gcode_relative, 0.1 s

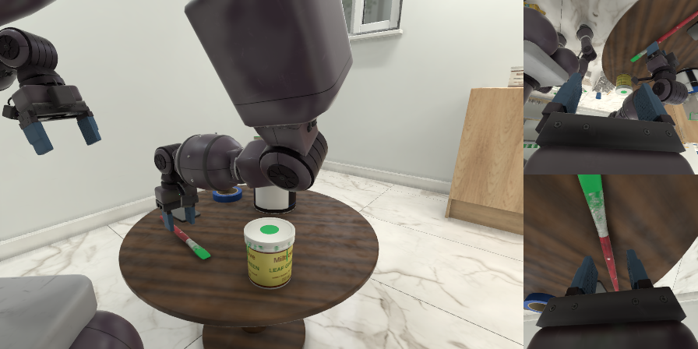R 595 -93 480, 0 0 -100, -62 78 1, 48. L 469 63 725, -14 -31 -94, 91 -43 0, 84. Camera -69 -290 816, 95 -4 -30, -4 -100 -2

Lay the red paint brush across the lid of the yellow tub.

T1 G91 G1 X2.9 Y-0.5 Z-7.2 A0.0 B0.0 C-0.3 S41.9
